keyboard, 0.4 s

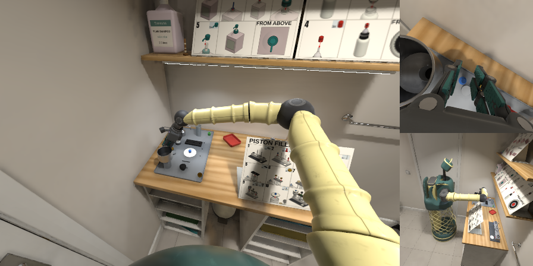R -205 560 595, -50 87 -1, -3 0 100, 30. Base. Camera 642, 0 61 79, 100 0 0

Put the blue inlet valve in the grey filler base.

> d2
